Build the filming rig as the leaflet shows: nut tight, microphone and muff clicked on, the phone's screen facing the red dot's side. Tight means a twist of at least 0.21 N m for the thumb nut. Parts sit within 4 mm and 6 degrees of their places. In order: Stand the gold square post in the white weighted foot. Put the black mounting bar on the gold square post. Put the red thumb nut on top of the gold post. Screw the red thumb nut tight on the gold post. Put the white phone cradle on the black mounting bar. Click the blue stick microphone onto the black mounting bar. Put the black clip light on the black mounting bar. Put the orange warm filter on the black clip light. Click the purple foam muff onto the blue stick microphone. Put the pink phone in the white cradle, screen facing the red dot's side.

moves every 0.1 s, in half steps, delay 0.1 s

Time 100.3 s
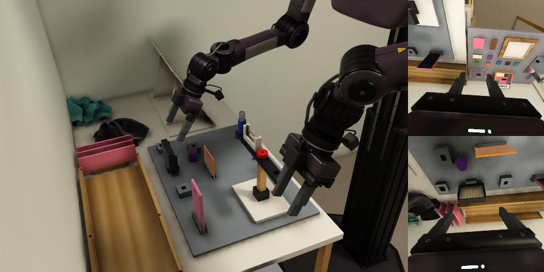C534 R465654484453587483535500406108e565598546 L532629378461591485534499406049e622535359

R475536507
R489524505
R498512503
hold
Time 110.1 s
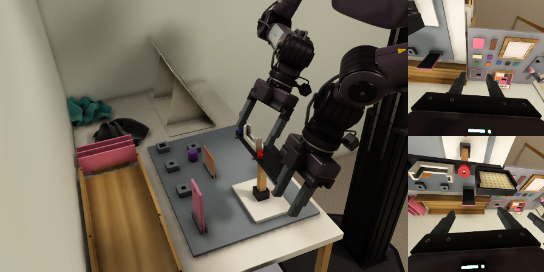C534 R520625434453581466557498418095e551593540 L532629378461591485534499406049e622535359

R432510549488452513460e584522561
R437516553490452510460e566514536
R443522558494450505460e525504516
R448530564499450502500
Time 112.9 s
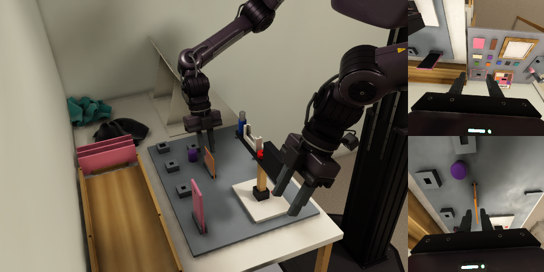C534 R493672479512594468593500536020e539585549 L532629378461591485534499406049e622535359

hold
R502498501
hold
hold
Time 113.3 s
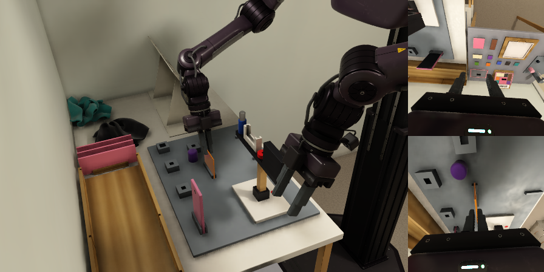C534 R493672479513594467593500536003e538585549 L532629378461591485534499406049e622535359

hold
R503496502
R503484502
R503466502
R508444503
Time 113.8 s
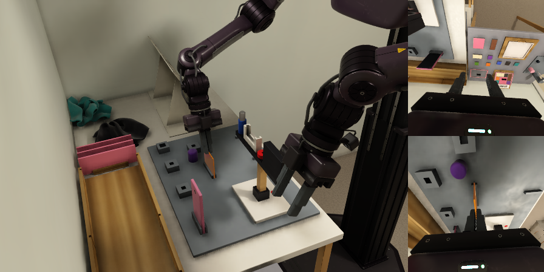C534 R493671479513594467593500536002e539585549 L532629378461591485534499406049e622535359

R509424501
R511412495500500500500e483480517
R513404485e467464518
R518404479e458454517
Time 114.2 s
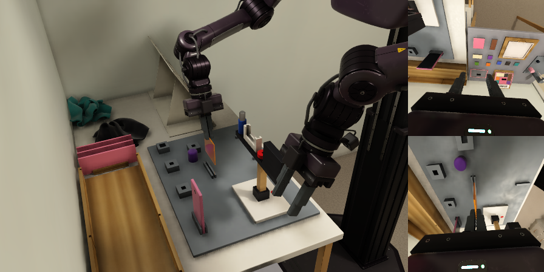C534 R495655479512594467593501535002e538582554 L532629378461591485534499406049e622535359

R522408477498502499500e456450513
R528414468e456448503
R535418459e455448490
R543424452e457448481
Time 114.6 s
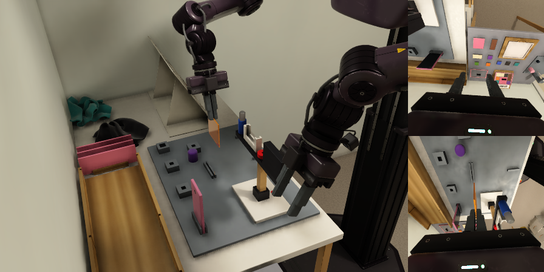C534 R498637474511594467594501534002e529572558 L532629378461591485534499406049e622535359

R549432447e459448475
R556442444498500499500e464450468
R560448442e466450462
R560456438e467448451
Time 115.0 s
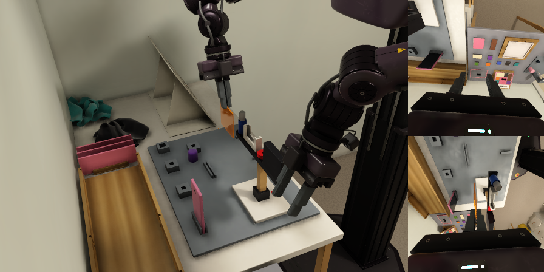C534 R510620461512594467594501534002e520561554 L532629378461591485534499406049e622535359

R561462430498500499500e470446439
R562470429e475446432
R562478432e482450430
R564488436e493472428
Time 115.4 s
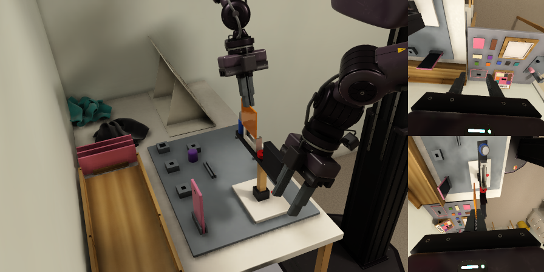C534 R523612445512593466594500534002e513549542 L532629378461591485534499406049e622535359

R564496440498502499500e505496429
R553506455
R540516470
R521518485
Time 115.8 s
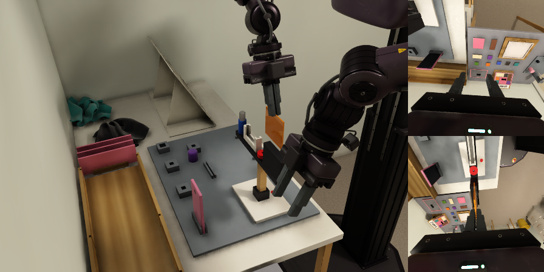C534 R536611431512593466594500533002e513546527 L532629377461591485534499406049e622535359

R507514498
R500508503
R500506503
hold
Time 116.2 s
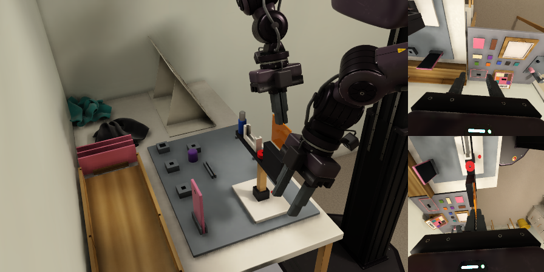C534 R539615429512593465594500533002e515548525 L532629378461591485534499406049e622535359

R502500501
hold
R502498501
hold
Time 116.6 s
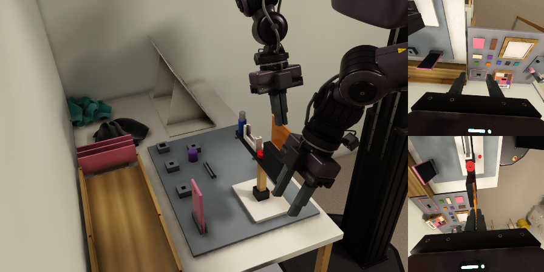C534 R539615429512593466594500533002e515549524 L532629378461591485534499406049e622535359

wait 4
R502498504
hold
hold
hold
R500500503496500499500
R500500500491500499500
